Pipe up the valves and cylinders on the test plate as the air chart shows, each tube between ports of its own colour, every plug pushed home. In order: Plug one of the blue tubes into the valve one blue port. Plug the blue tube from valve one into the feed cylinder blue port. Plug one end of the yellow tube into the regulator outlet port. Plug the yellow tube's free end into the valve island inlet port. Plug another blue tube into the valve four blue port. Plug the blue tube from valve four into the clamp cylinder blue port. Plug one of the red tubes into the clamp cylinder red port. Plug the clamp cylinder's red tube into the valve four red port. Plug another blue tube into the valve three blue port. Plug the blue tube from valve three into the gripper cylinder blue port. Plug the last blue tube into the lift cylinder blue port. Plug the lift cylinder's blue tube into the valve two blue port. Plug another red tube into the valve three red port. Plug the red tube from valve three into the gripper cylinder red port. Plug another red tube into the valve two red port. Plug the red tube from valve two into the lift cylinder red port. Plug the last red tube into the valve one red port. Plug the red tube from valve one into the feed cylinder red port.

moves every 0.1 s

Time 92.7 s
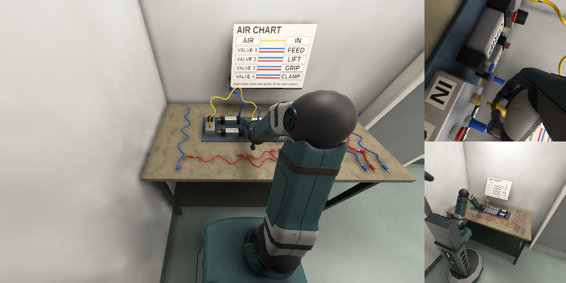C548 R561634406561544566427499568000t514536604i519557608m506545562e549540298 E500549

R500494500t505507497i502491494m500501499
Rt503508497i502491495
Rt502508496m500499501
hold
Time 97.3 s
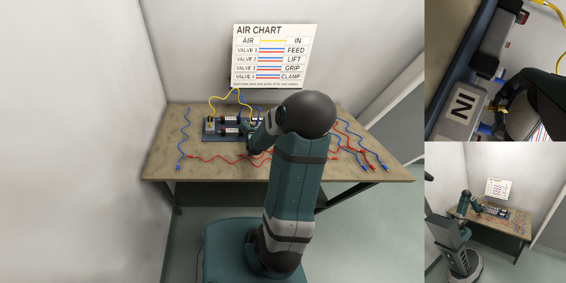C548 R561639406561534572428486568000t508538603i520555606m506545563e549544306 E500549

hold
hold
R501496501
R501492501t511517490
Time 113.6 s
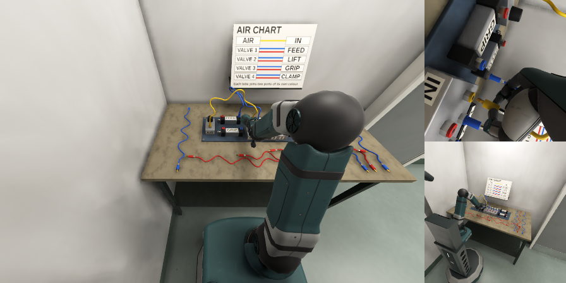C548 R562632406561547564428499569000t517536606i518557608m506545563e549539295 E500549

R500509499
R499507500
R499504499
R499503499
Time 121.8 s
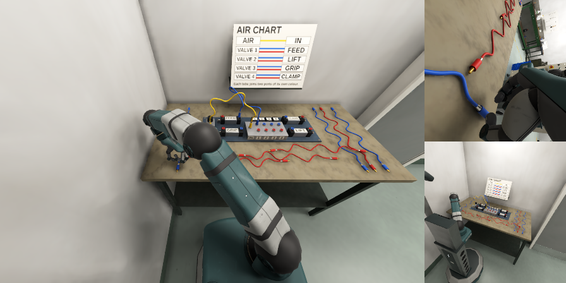C548 R461648345488589456597502477012t518528607i518566608m507543574e498569312 E500549

hold
hold
R501506497
R501513495500499500500
R501517493
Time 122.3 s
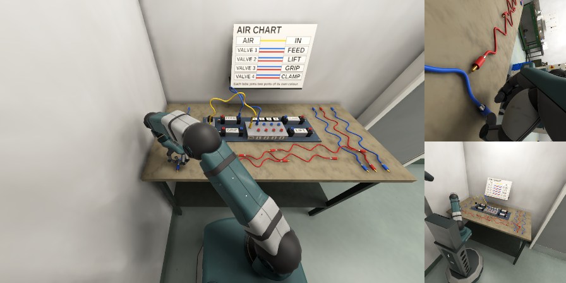C548 R461651344488589455597502477012t518528607i518566608m507543574e497569312 E500549

R501516494500499500500
R501513495500499500500
R500510497
hold
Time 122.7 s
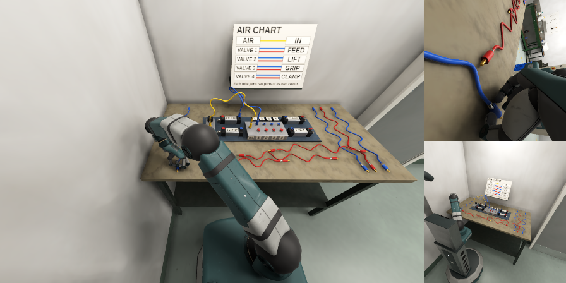C548 R461656342489589455598502478012t518528607i518566607m507543574e496570311 E500549

R500502500
hold
Ri499501501
Rt500505500i500496501
R500501500
Ri500495501
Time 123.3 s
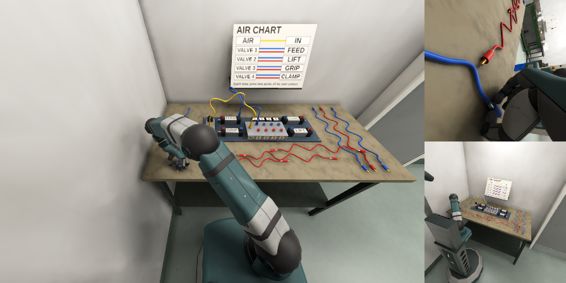C548 R461656342489589455598502478007t518531607i518563608m507543574e496570311 E500549

Ri501495500
Rt500501500i501495500
Rt500502500i501495500
Rt500501498i500497499
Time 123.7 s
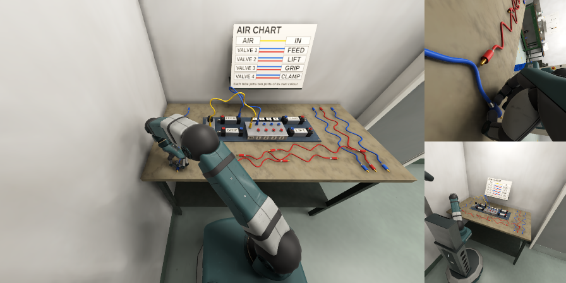C548 R461656342489589455598502478003t518533607i519559608m507543574e496570311 E500549

Rt501510494i502490494m500500497
Rt502518489i503483489
Rt503520489i504482488m500500497
Rt503521488i504480487m500500497
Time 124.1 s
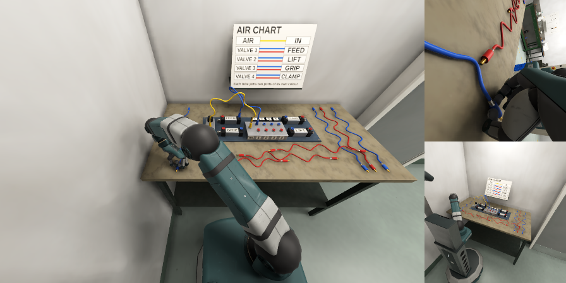C548 R461656342489589455598502478001t518535605i519558607m507543572e496570311 E500549

Rm500500497
Rm500500497
Ri505480486m500500497
hold
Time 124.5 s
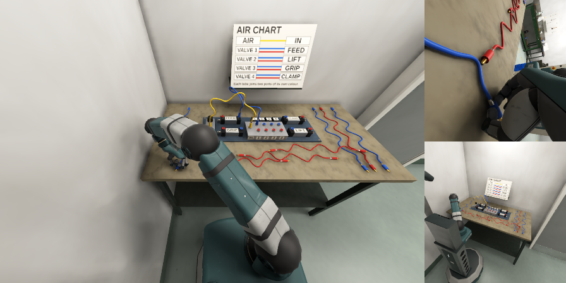C548 R461656342489589455598502478000t520535606i518558607m507543568e496570311 E500549

Rt501520487m500500497
R501500501
R501494501m500500497
R501486501
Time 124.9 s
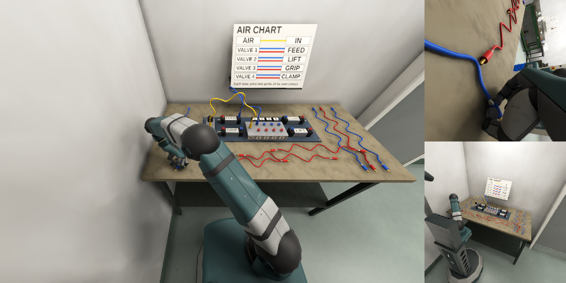C548 R461655342489589455598502478000t520535606i518558607m507544564e497570311 E500549

R500478500t500517490i504482488m500501498
R500475500t499513493i503486491m500501498
R500478500t498508496i502489494
R501483500i502490494m500501499
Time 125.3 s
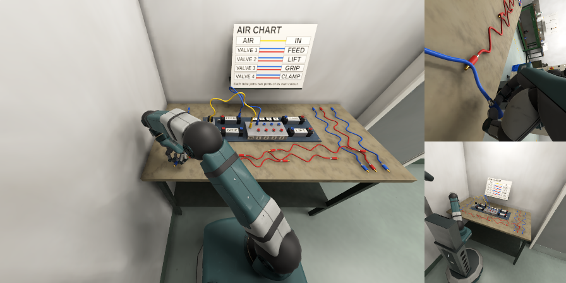C548 R461645342488589455598502478001t518535606i518558608m507545562e498566310 E500549

R501491500
R500496500
hold
hold
hold
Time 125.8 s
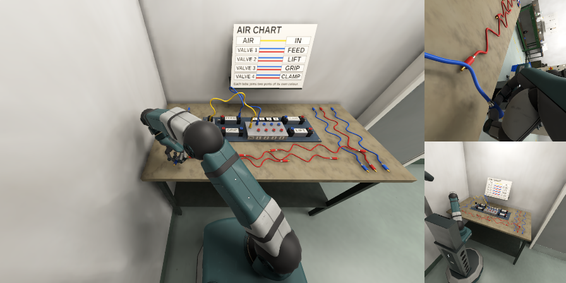C548 R461644342489589455598502478001t517535605i518558608m507545562e499566309 E500549

hold
R501488499500499501500t501508497m500500501
R501474497500498503500
R502460491502495507500
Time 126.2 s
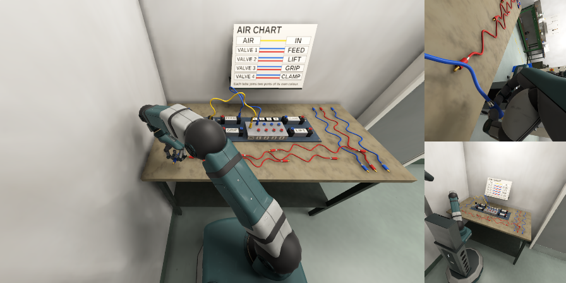C548 R461639342487588455598503480001t517535606i518558608m507545562e500563308 E500549

R502452484503492510500
R503446478505490514500
R505444476506488515500t501510495i503487492
R506444476506487516500t501513494i503485490
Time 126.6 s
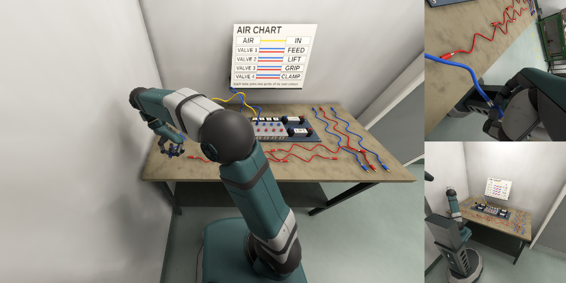C548 R462615333476588459597525496001t518535606i518557608m507545563e511547295 E500549

R506444476506486516500t502515492i504484488
R506445476507486516500t502517491i504482487
R505445475508486516500t502519489i504480485
R504445476508485515500t503520488i505480484
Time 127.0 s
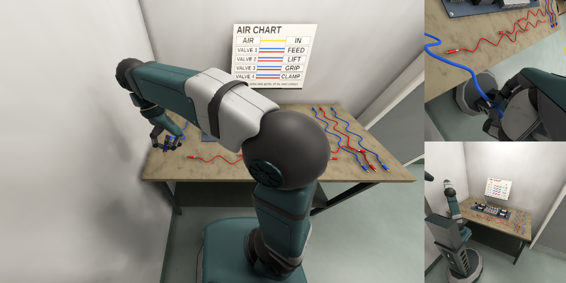C548 R464592323463585462587546519001t518535605i519557608m507545563e526536279 E500549

R504445476508484515500
R503445476508484514500t503520489
R503445476509484514500
R504445477509483514500
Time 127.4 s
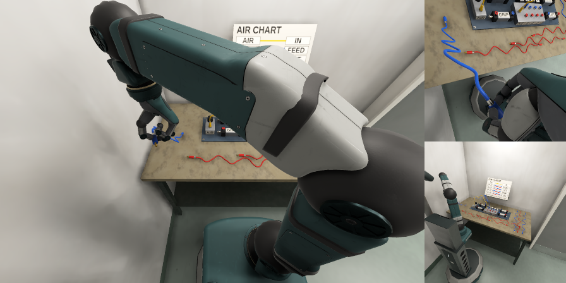C548 R464570312455581463569558543001t519536605i518557608m507545563e539532267 E500549

R507445479509484513500
R513447483508488511500t501516492i504482487m500500499
R519451489507492509500t500512494i503486490m500501498
R527459498504499505500t499507497i502489493
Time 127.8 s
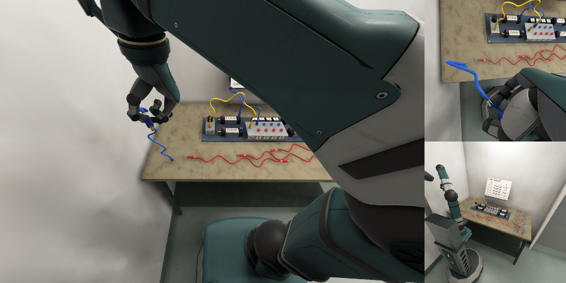C548 R470548307449578464552562559001t519535606i519557608m507546561e549531260 E500549

R533466506502505502500t500508496m499500500
R536477515501509500500i503488492m500499501
R538487523501510500500t500511495i503487491
R540501532500510499500t501514493i504485489
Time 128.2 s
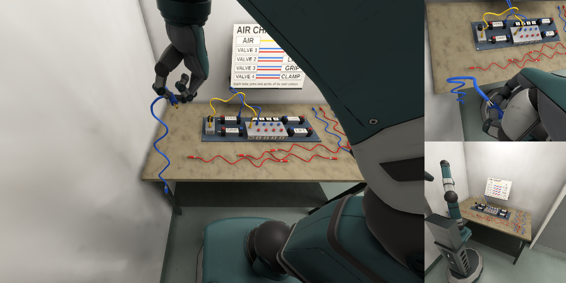C548 R483540312445578471557561555001t518535606i518557608m507545562e552532257 E500549

R542511539501510499500t501516492i504483487m500500501
R542519542502510499500t502518491i505481486
R543523542503509500500t502520489i505480484
R543526541503509500500
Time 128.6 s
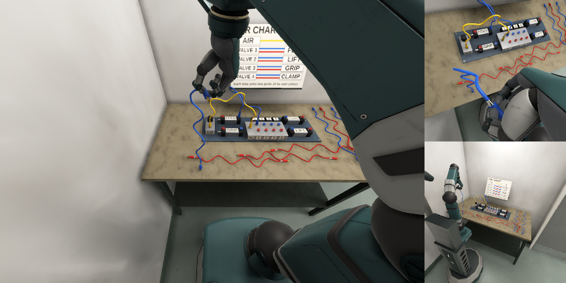C548 R498546327442579480564560548001t518535606i518557608m507545563e552532253 E500549

R544528540504509500500
R545529538505508500500
R546529537507508500500
R546530536507508500500
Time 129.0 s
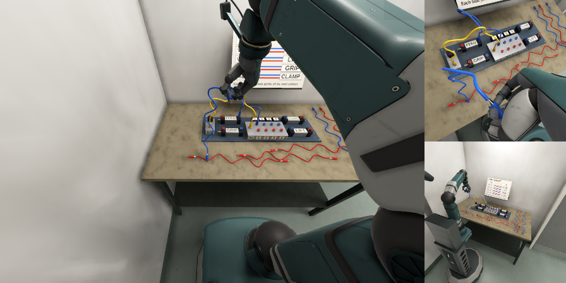C548 R516559345440580494570556544001t518536606i518557607m507545563e550532251 E500549

R546531535508508499500
R547531535508508499500
R548531533509508498500
R548531532510507498500
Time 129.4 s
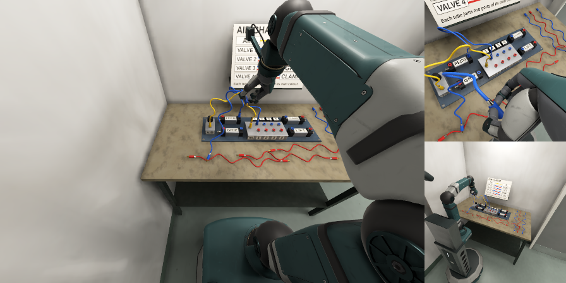C548 R533571359441581508575550543000t518536606i518557607m507545563e548532251 E500549

R548531531510507497500
R548532530510507497500
R548533530510507497500
R547533529511507496500
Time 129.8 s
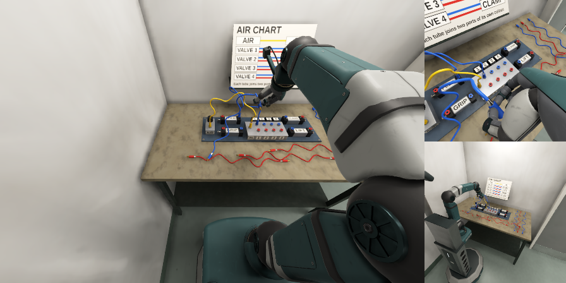C548 R549581370445581522580543543000t518536606i519557607m507545563e547532255 E500549

R547533529512507496500
R547533528512507496500
R547534527512507495500
R546535527512506495500
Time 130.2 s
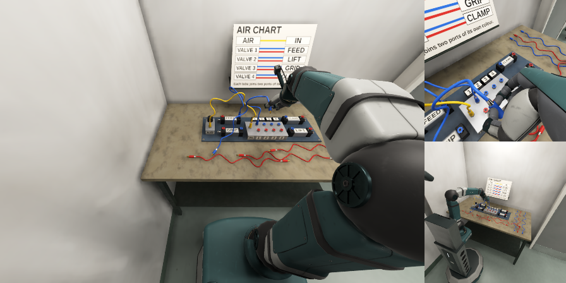C548 R568596384453578541586530541000t518536606i519557607m507545563e547531262 E500549

R546535527512506495500
R545536527512506495500
R544537527512506495500
R542539527513505494500
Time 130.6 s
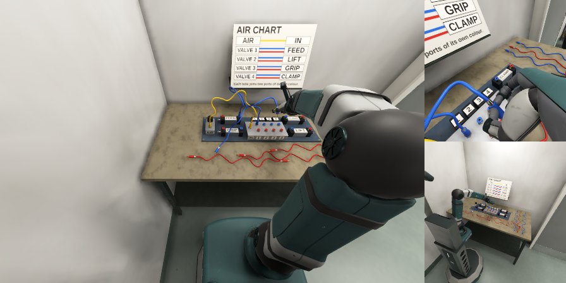C548 R585609396462574556591517539000t518536606i519557607m507545563e552533275 E500549

R540540527513505494500
R536539526512505495500
R531538525511504496500t502518490i505480483
R524534523510503496500
